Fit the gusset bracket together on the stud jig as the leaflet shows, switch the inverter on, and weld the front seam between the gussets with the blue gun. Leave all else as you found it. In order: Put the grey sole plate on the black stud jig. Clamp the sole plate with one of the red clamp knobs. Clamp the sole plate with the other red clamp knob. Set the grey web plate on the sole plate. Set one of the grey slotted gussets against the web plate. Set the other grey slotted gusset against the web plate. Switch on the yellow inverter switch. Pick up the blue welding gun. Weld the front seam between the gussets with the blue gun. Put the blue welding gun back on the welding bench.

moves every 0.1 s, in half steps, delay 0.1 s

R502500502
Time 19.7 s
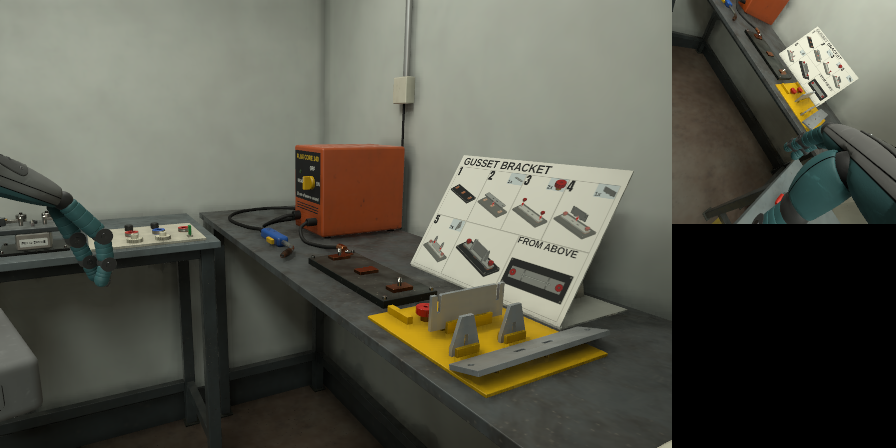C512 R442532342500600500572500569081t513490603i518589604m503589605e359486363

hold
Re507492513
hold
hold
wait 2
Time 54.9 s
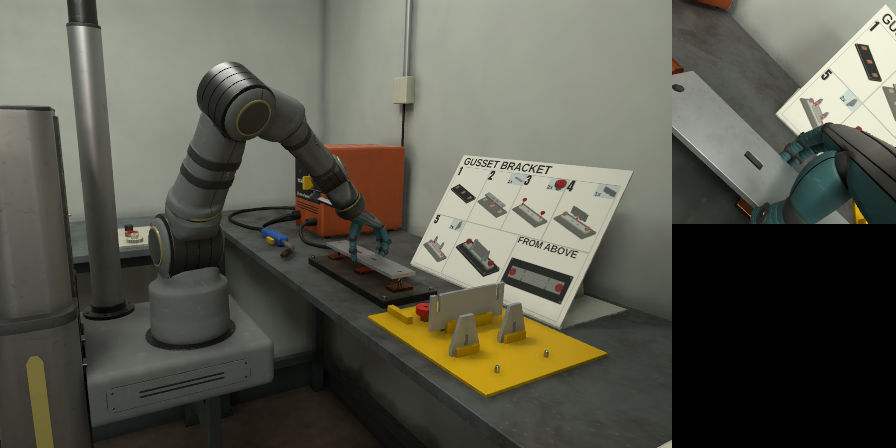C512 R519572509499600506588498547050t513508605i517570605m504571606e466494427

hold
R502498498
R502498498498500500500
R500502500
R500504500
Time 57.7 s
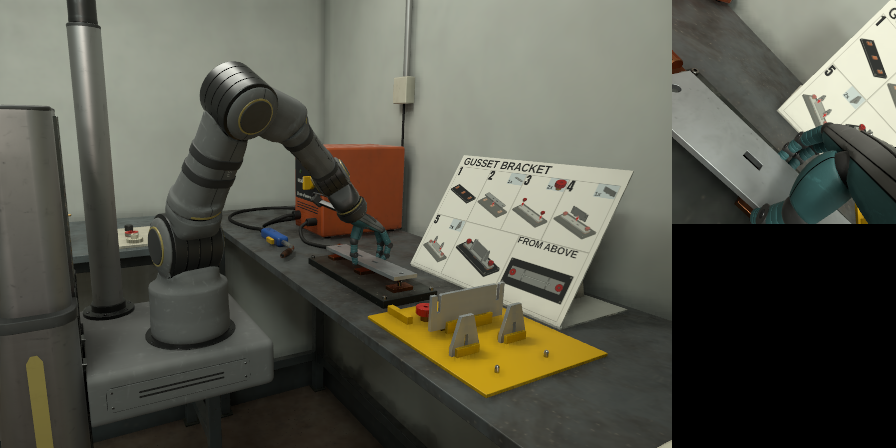C512 R520574509498600504588500547050t513507605i519569605m503570605e467494429

R500494498
R500496500
R500498500
R500500500
R500500500
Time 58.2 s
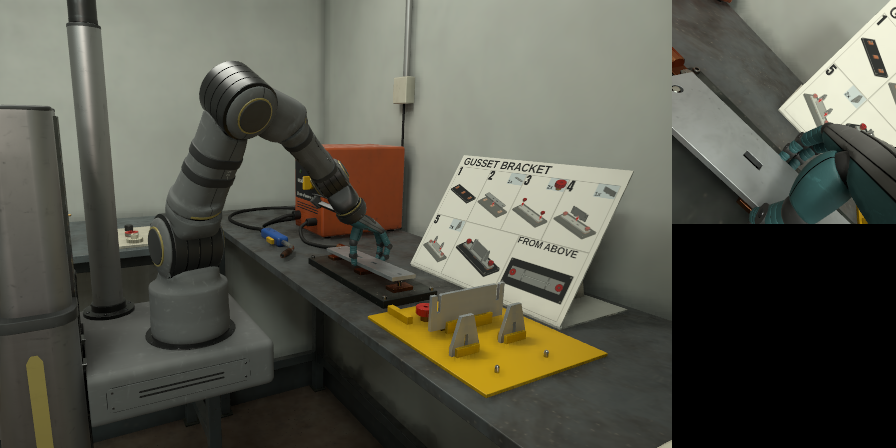C512 R519575509498600504588500547050t513507605i518569605m503570605e467493429

hold
hold
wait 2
R502496500
R502498502t502535492m501488498
R503500503
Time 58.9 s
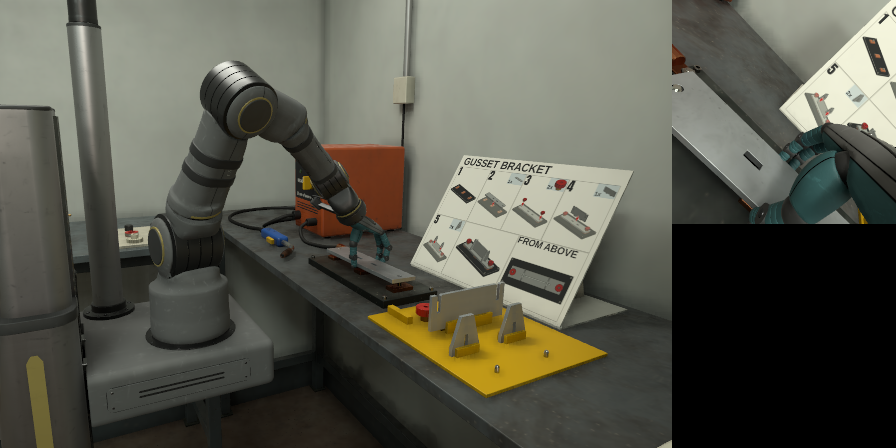C512 R519575509498600504588500547050t513507605i518569605m503570605e467493429

R503500503
R503500503
R503502503
R503500503
hold
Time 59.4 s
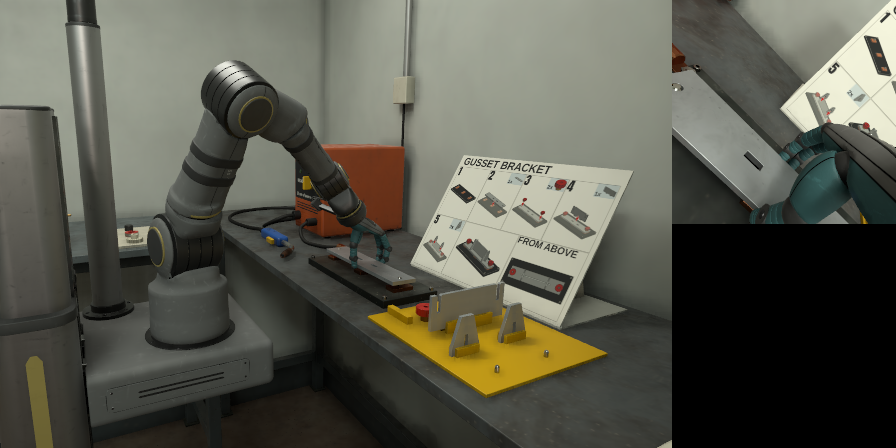C512 R520576509499600504588499547050t512506605i518569605m503569605e467493431

hold
R502498502
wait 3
R500498502
R500498500
hold
R498498498
R497500497
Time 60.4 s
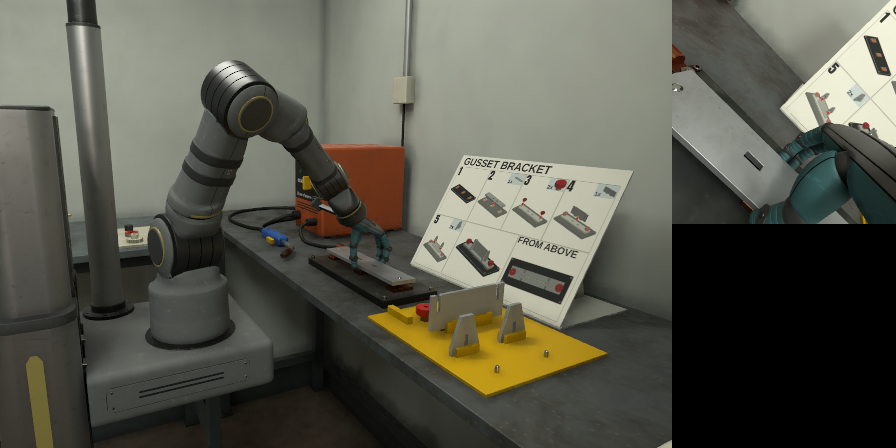C512 R519576509499600504588499547050t512507605i518569605m503569606e467493430

hold
R499496496
R499494496
R500496498
R498498498
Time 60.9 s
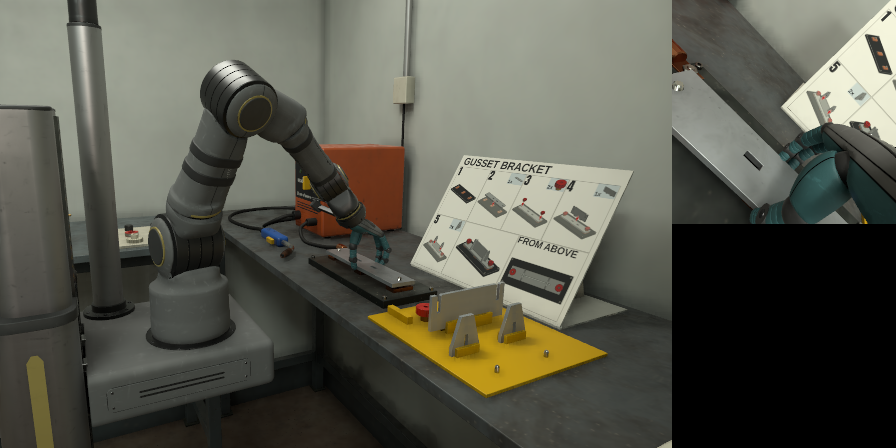C512 R519577509499600504588499547050t513507605i518569605m503570606e466493430

R498500498
hold
hold
hold
Rt503533493i499479496
R500500498t501516498i499490499m500494499
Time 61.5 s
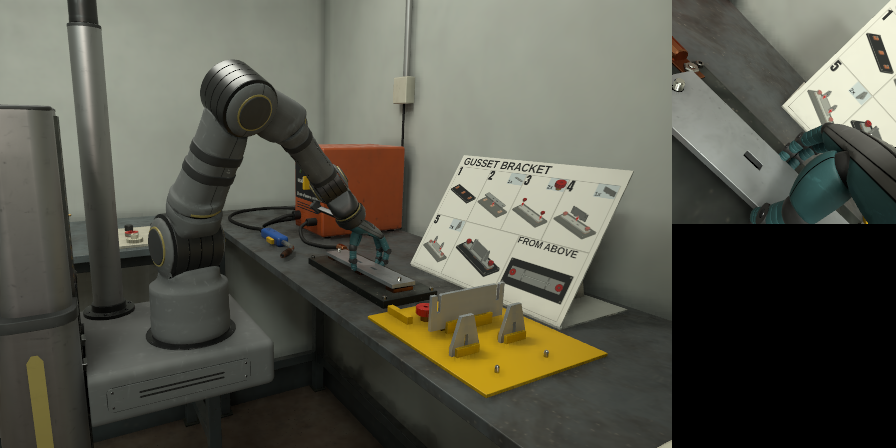C512 R519577509499600504588499547050t513508605i518570605m503570606e466493431

Rt500499500i501500500m500500501
Ri500501500m500501500
Rt500498500i500501500m500501500
Rt500498500i500501500m500502499
Rt500497500i500502500m500503500
R500500500t500493499i500509500m500508499
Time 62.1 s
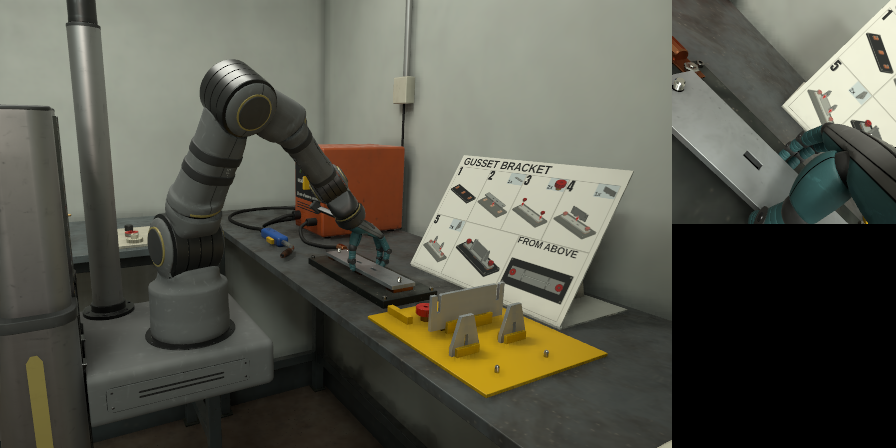C512 R519577508499600504588499547057t513504605i518573605m503574606e466493431

Rt500493500i500511500m500508500
Rt500495500i499506500m500505500
Ri499500500m500501500
hold
Rt500501500
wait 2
R502476500
R502450498
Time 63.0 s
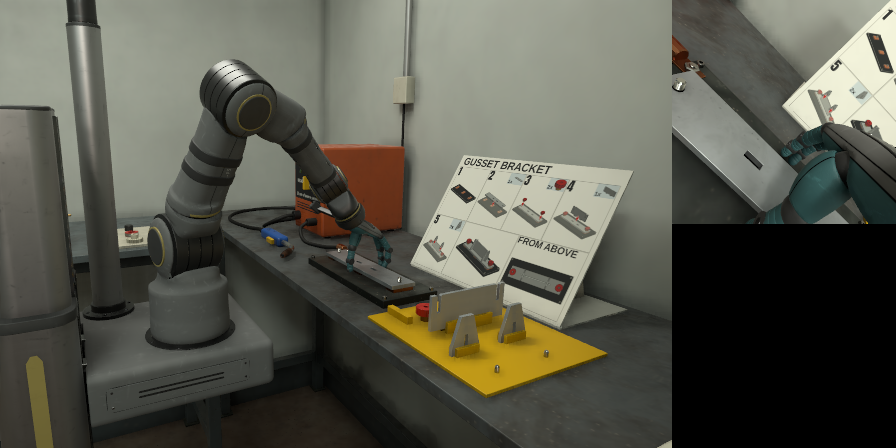C512 R519577509498600504588499547070t513498605i517581606m503581606e466493431

R507426486500496500500
R514420470500486500500e505536419
R525438435500468500500e514568384
R536462402498452498500e517602363
R544484376498440498500e512628360
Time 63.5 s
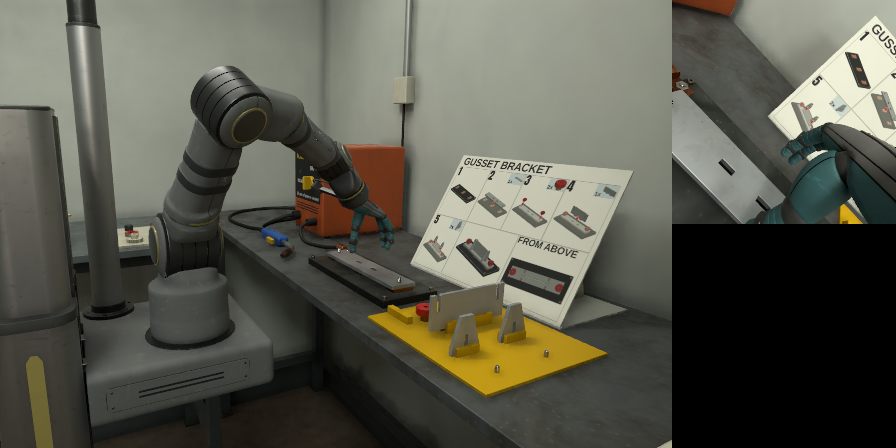C512 R521565505499600504585499553070t513498605i517581606m503581606e466498419

R551494366498434498500e508640377
R550500362498432498500e500628406
R548502365498432498500e493594438
R547504369498434498500e491554467
R547502377498438498500e497522488
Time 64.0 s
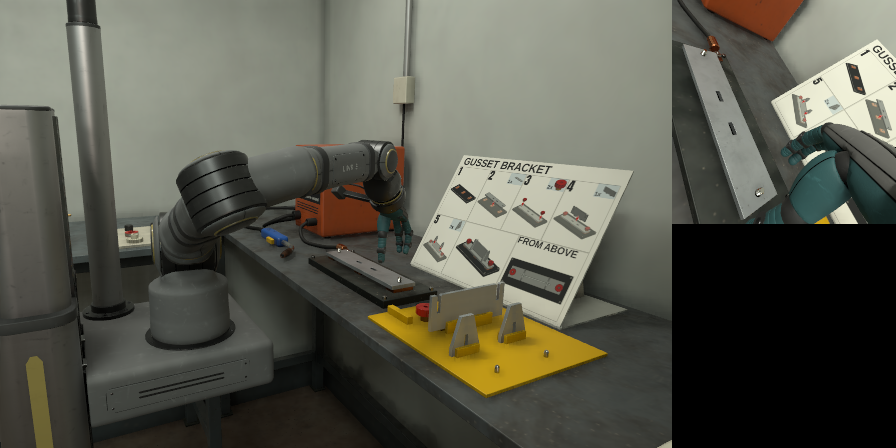C512 R531563474499600502549499587070t513498605i517581606m503581606e467526393

R546500392498446498500e507502503
R541498405498454498500e512492510
R532498421498462498500e517494511
R524498440498470498500e517494511
R514498462498480498500
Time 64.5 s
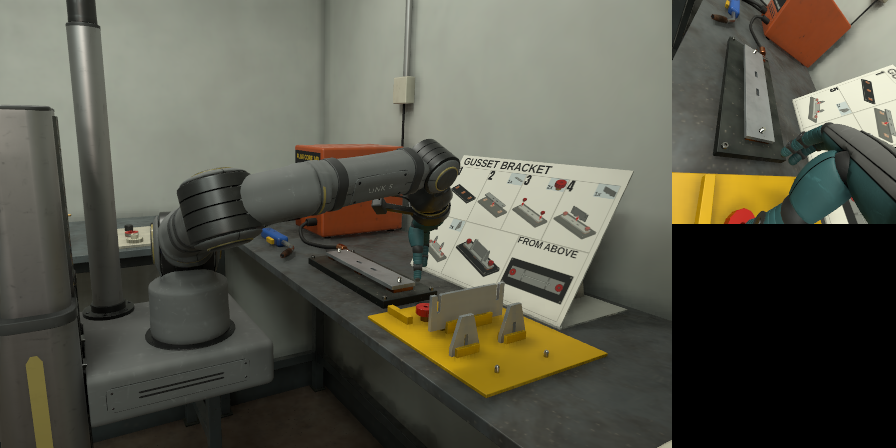C512 R539562453500600502515499599070t513498605i517581606m503581606e469526394

hold
R503498495
hold
hold
hold
hold
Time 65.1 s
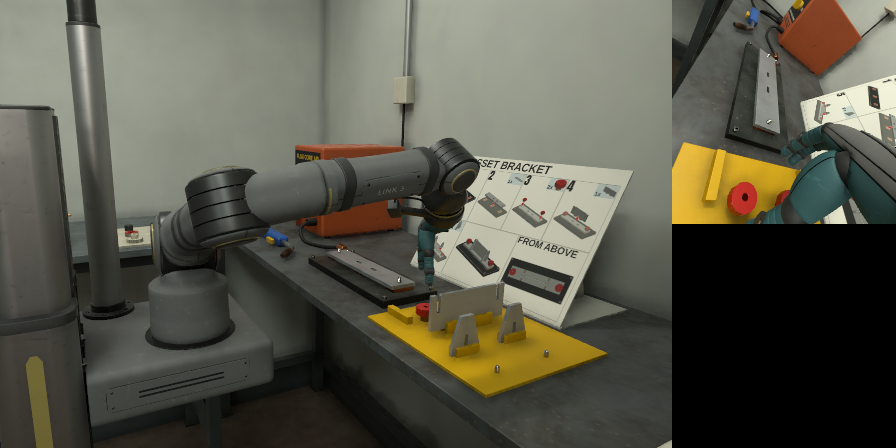C512 R540562449500600500508500600070t513498605i517581606m503581606e469526395

Rm500499500
Rt500498500i499502500m500487497
Rt500495499i497505499m501469486
Rt500493499i496507499m502460467
Rt500493499i496506499m502472463
Ri498503499m501488476
Rm500497491
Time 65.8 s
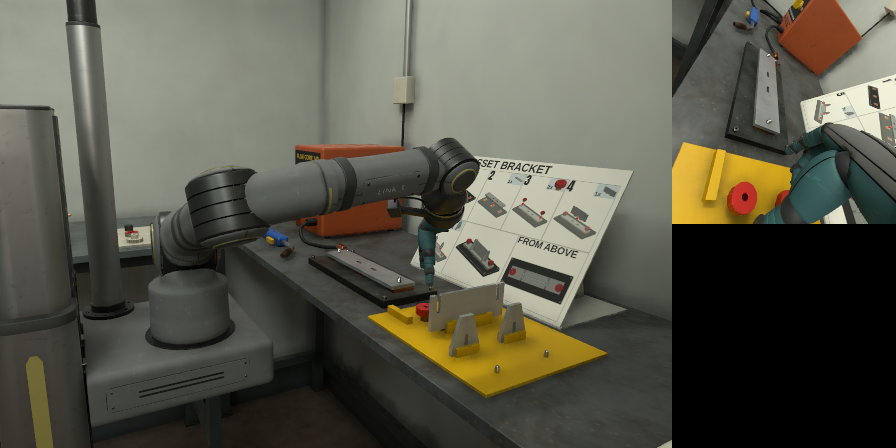C512 R540562449500600500508500600061t512490603i513589604m505538570e469526395

Rm500499495
hold
R502506502500504500500t500505501i500495500
R502514502500508500500t500511501i500489500
R504532501500514500500t500515501i500489500
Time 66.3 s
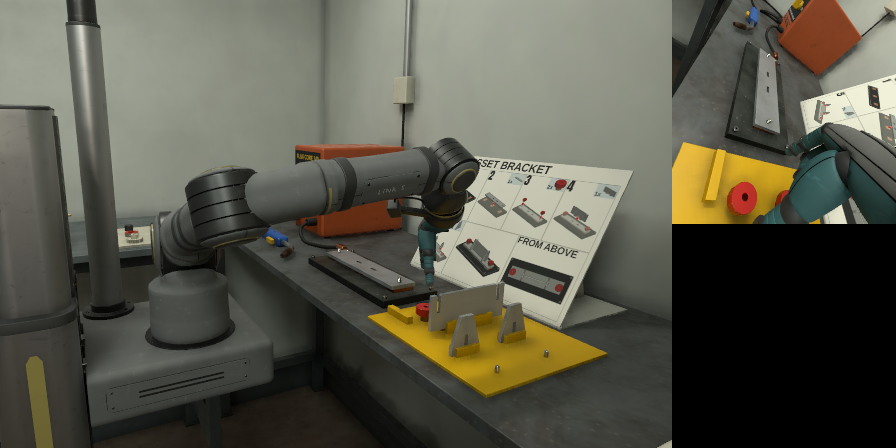C512 R541563449500600501509499600055t513492604i513582606m505537563e469526394

R503548503500516500500t500513500i500493499
R503560503500514500500t500504500i500501499e489496496
R500562502t500510500i500491500m500500499e492494500
R502556500t500503500i500498500
R502546500t500506500i500494500
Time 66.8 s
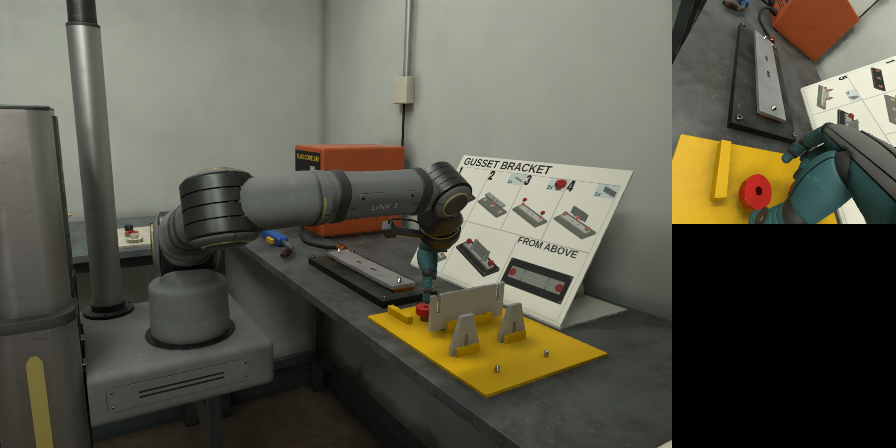C512 R541573450500600500518500598033t513508605i513570605m505537562e467526394

R502530502t501517498i501483498m500500498
R500516502t500499500i500500499m500500501
Ri500505500m500500501
Rt500491500i500510500
Rt500496500i500504501
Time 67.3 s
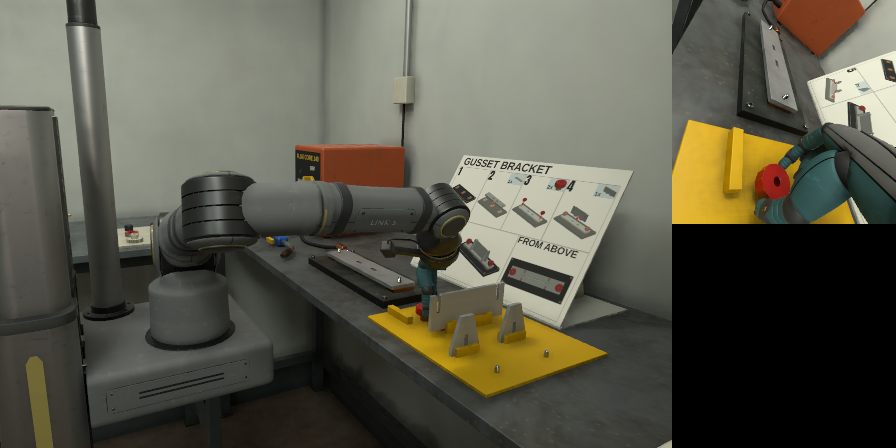C512 R541578450500600500518500598029t513511605i513568605m505537562e468527393

Ri500501500
Rt500507500i500494500
Rt500506500i500495500
Rt500505500i500495500
Rt500504500i500495500
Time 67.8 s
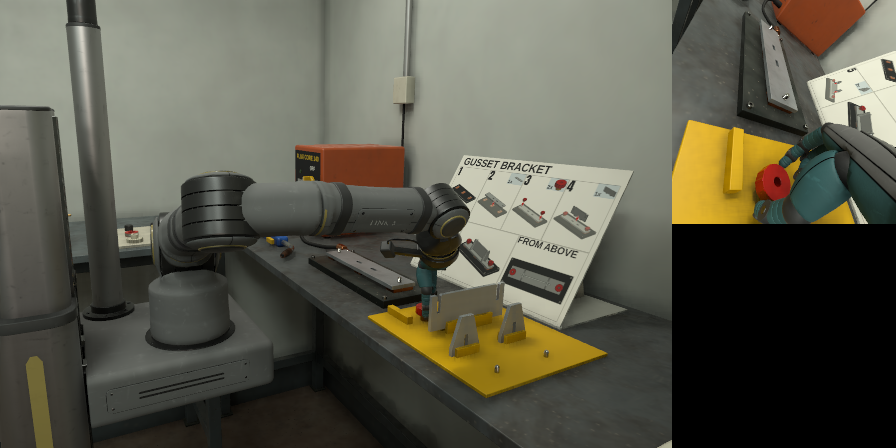C512 R541578450500600500518500598025t513514605i513565605m505537562e467527393

Rt500504500i500495500
Rt500504500i500495500
Rt500504500i500495500
Rt500502500i500498500
Rt501508498i501492498m500500498
Rt501514497i502486497m500500497
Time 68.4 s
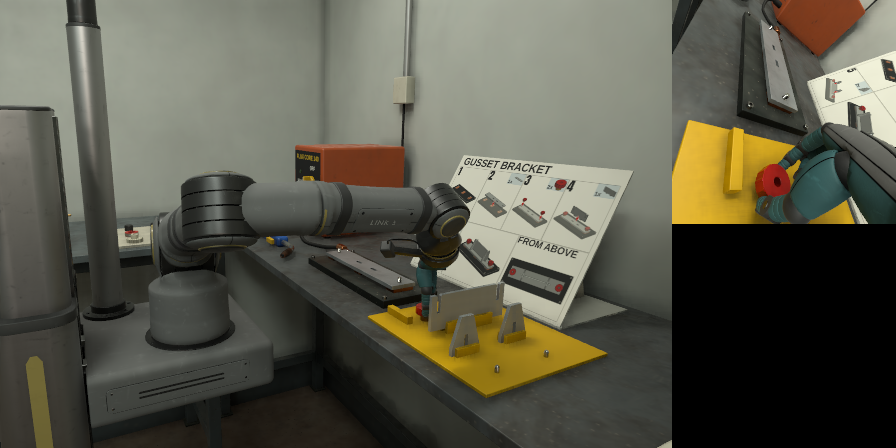C512 R541578450500600500518500598019t513517605i513560605m505537562e467527393

Rt501516496i502485496
Rt501517496i502484496m500500497
hold
Rm500500497
hold
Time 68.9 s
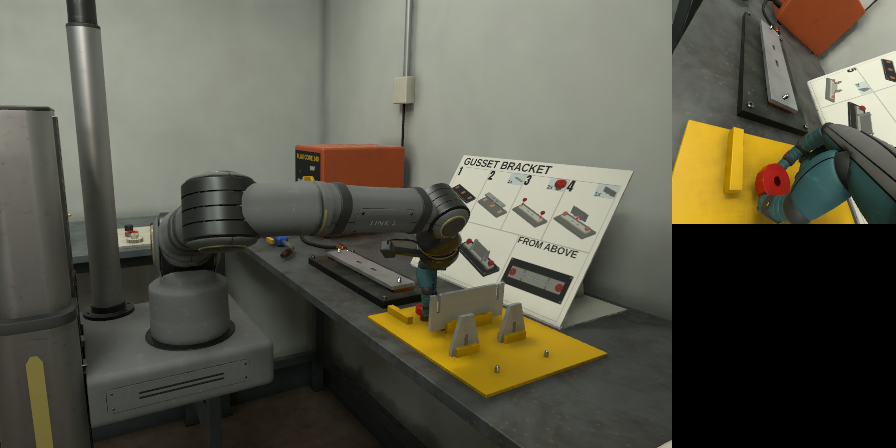C512 R541578450500600500518500598017t512519604i514559605m505537557e467527393

hold
R502478500m500500498
R500456502
R498430511500496500500
R490422527500490500500t503516496m500500498
R475434563500476500500
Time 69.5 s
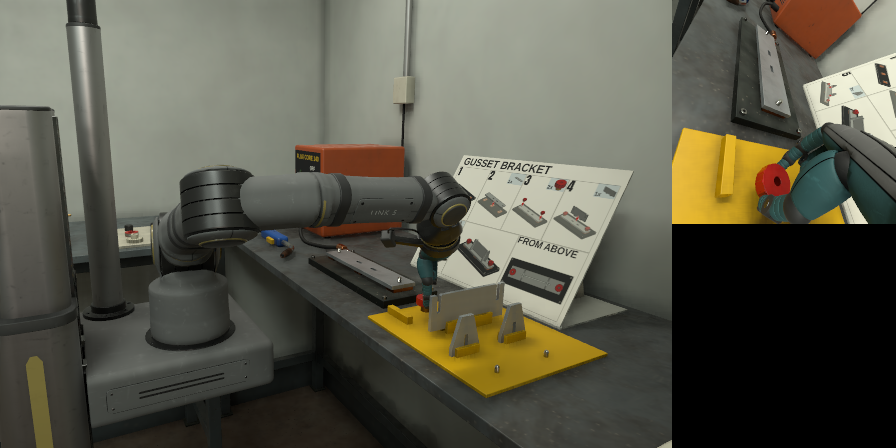C512 R541571450500600500517499598017t512519604i514559605m505537555e467524395

R459456595500464500500
R449480622498454500500m500501499
R445492631500452500500
R443498633500450500500
R443500633500450502500
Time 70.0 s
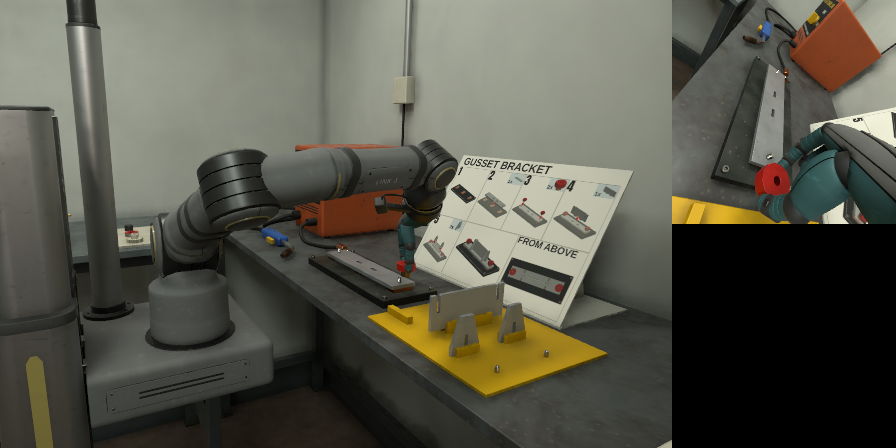C512 R532564471500600500490500599017t513519604i514559605m505538553e475521401

R445500633500450502500e571506562
R446500635500450500500e573510572
R445500633502450500500e571510581
R445500631502450500500
R445500631502450502500
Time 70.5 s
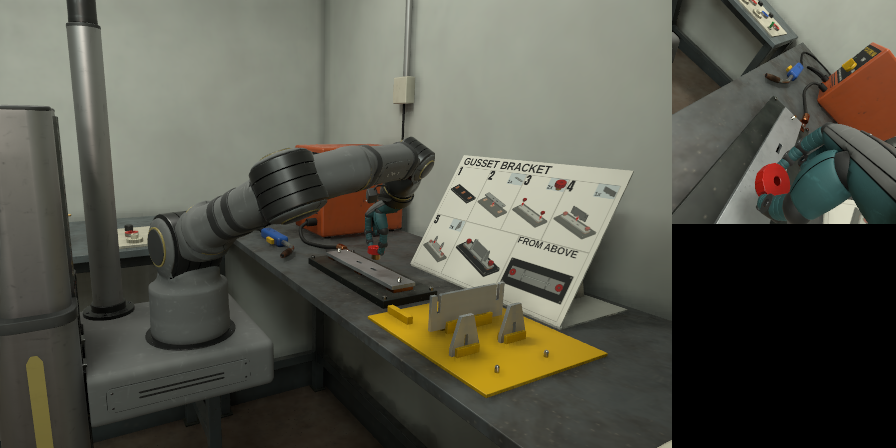C512 R520564499500600499455500589017t513519604i514559605m505538553e490522417

R447500632500450500500
R449502630500452500500
R451500623502454500500
R454502608502460500500
R460504589502466500500
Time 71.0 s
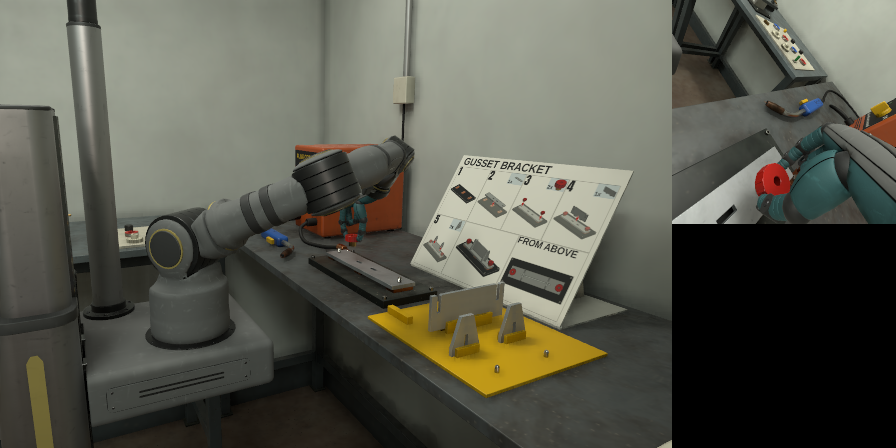C512 R510564526499600500426500568017t513519604i514559605m505538553e500524443

R472514559500476500500
R483520534
R493518514
hold
R500502500502500500500
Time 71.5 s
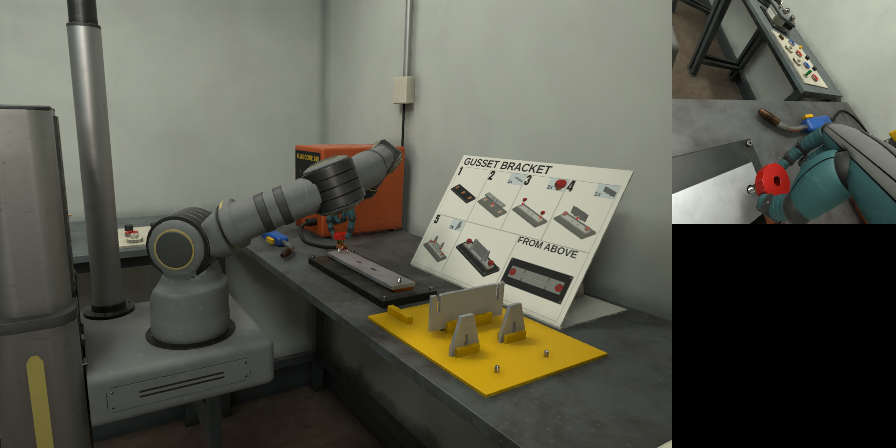C512 R505567537499600499418500557017t513519604i514559605m505538553e501527452

hold
hold
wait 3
R502498498
hold
hold
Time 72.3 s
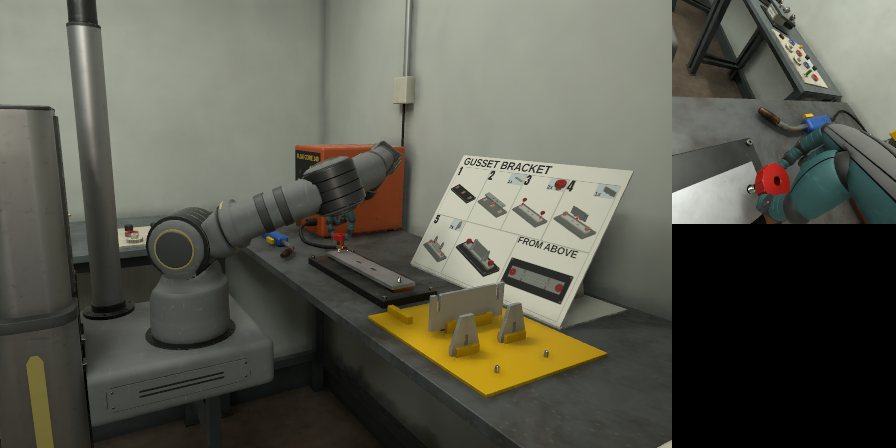C512 R505567537500600500418500557017t513519604i514559605m505538553e501527451

R499504496
R497508497502500498500
R495510495503500497500
R497510497
R497508497t503516496i500484496
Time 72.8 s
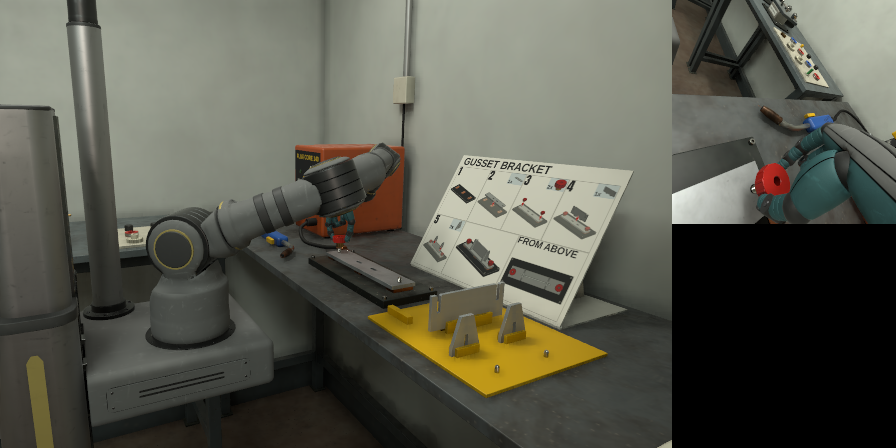C512 R504569536501600501418500557017t513519604i514559605m505538553e501527450

R500508498
hold
hold
hold
hold
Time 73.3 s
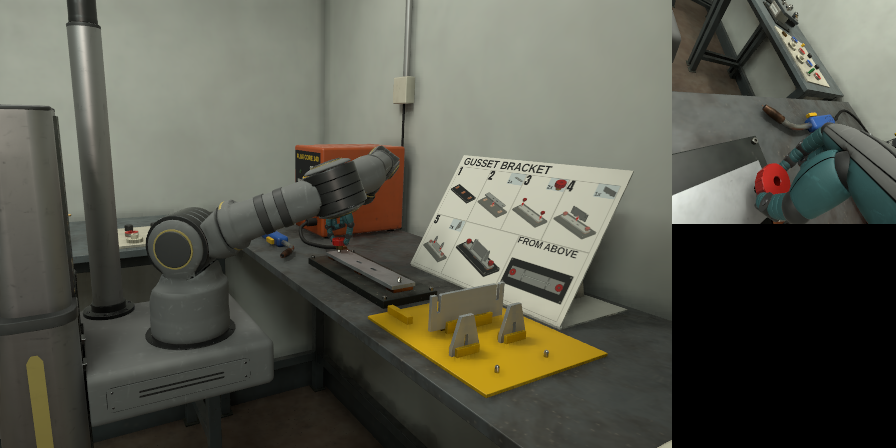C512 R504570536501600502418500557017t515519604i512559605m505538553e501527449

hold
R500502500500506500500t500516496
R502502500500534500500
R502502500500568500500
R502500498500594500500
R502502498502606500500
R502502498502608500500
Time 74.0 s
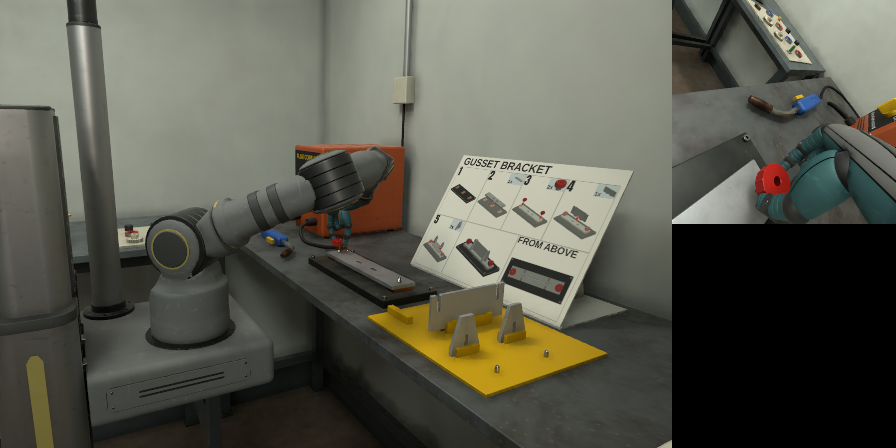C512 R504570536502600501444500583017t514519604i512559605m505538553e497519440

R502504498502608500500
R502504498500608500500
R503502497500602500500t500516496i503484495
R503502497500574500500
hold
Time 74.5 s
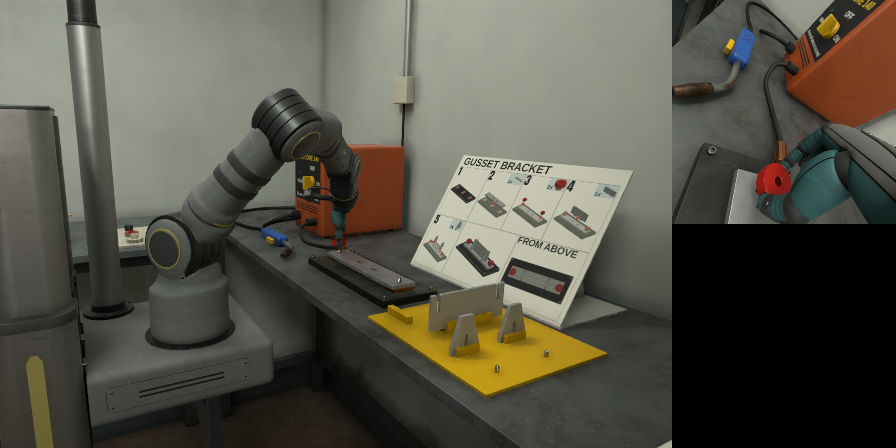C512 R504571536502600500517500598017t513519604i512559605m505538553e476496441

hold
R503500497500504500500
hold
hold
R502502489t501512497i501488497
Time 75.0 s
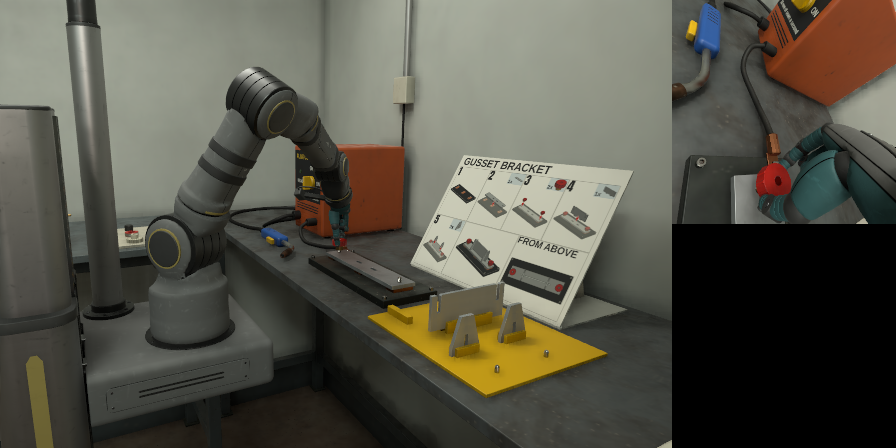C512 R504571536502600500528500596017t512519604i513559605m505538553e473494443

R499504484500500502500t500504499i500496499
R496506474t500499500i500501500
R493506469t500497500
R493506467498500502500t500495501i501497500
R496506470499498504500t500496501i501494500
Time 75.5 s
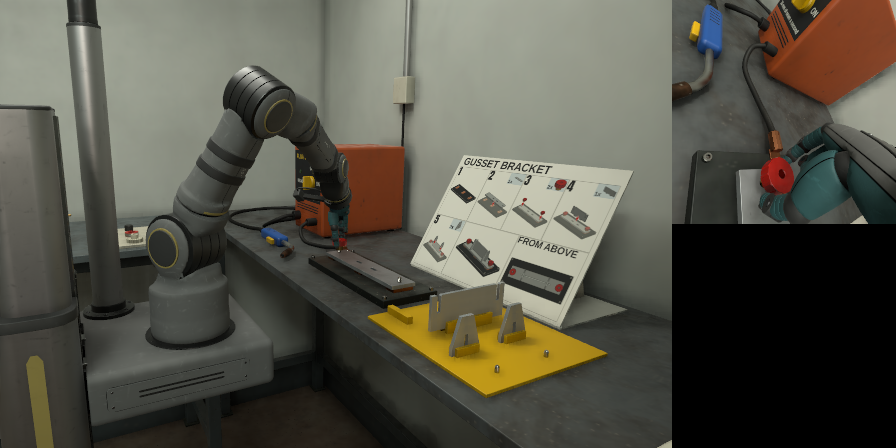C512 R503571533502600501528499596023t512519604i513572605m505538553e472493439

R508506470499496504500t500493500i501492500m500500501
R519506465498494502500t500489500i500494500m500499505
R524506462498492500500t501485500i500496501m500498506
R520504459496490501500t501486500i500496502m500499506
R504502464498488500500m500500505
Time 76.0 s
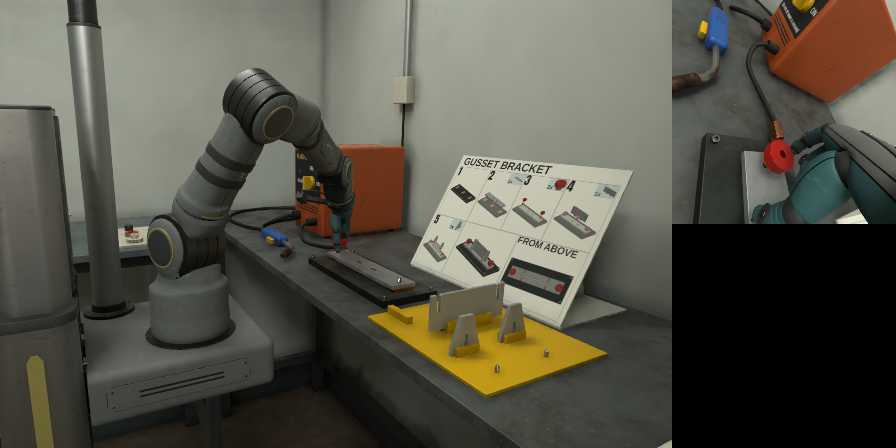C512 R506572528500600501526499597043t512505605i512583604m505536558e474496433

R491500469498488500500i501494502
R477502478500488500500i502493502
R466502487498488500500
R461502500498488500500m500500501
R460500513498488500500i504501500
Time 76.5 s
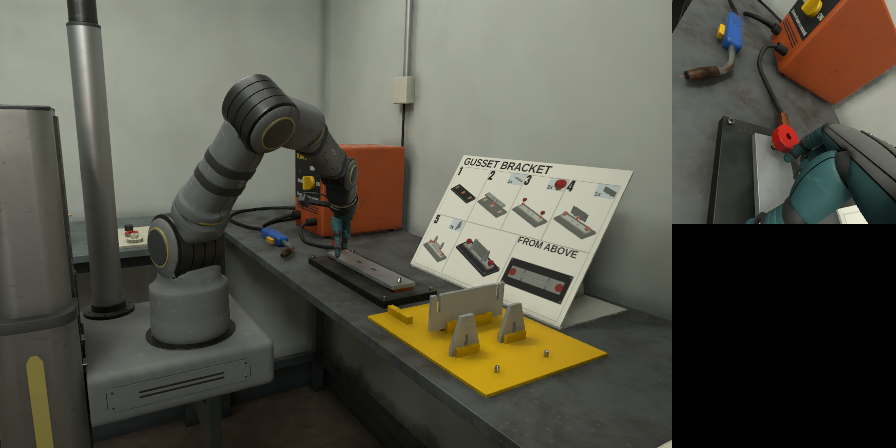C512 R503572522500600501519499598045t513498604i511575606m505536562e474498427

R470500523500488500500i503505500
R482500529500488500500i502508499
R499500531500488500500i501509499
R513500530500488500500i500510498
R530500524500488500500i500508498
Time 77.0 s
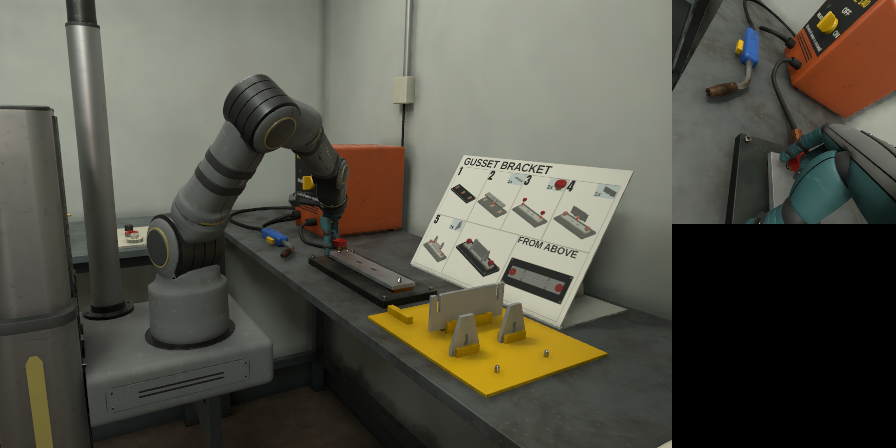C512 R498572527500600500511500599046t513498604i515577607m505536562e477499431

R540500516500490500500
R548500506500490500500i497505498
R550500495500492500500i496501499
R543500482500490500500i495497500
R531500475500490500500i497494502
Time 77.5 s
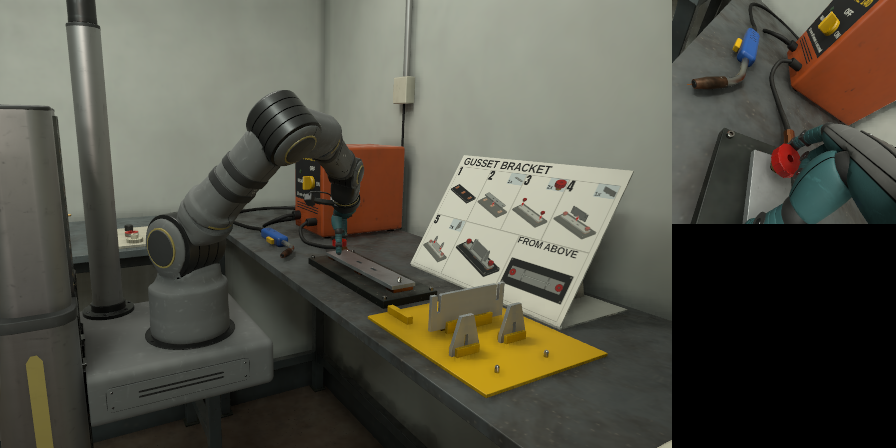C512 R506572529499600500503500600052t513498604i515589603m505536562e484505431

R516500468500490498500i497492502
R499500467500490498500i499492502
R483500471500490500500i500491502
R473502477500490500500i502492502
R463500490500488500500i503493502
